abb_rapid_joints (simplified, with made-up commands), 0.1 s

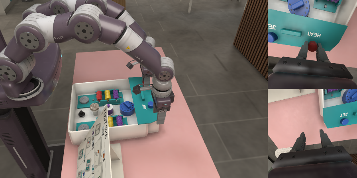R joints 11 43 23 64 0 50 -13, 551 -285 1002, 0 0 -100, -2 100 0, 50. L joints -19 67 2 66 0 44 20, 556 18 917, 0 0 -100, -2 100 0, 31. Torso joints 802. Base. Camera 380 -839 1637, 10 75 -66, 99 -13 0
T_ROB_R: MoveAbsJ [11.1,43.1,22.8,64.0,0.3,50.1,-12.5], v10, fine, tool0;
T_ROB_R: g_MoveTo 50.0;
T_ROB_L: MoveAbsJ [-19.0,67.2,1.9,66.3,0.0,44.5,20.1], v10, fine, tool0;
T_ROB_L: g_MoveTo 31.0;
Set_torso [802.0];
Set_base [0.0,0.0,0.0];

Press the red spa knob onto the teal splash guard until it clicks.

T_ROB_L: MoveAbsJ [-19.0,67.4,1.9,66.2,0.0,44.5,20.0], v10, fine, tool0;
T_ROB_L: g_MoveTo 0.0;
Set_base [0.1,0.1,0.0];
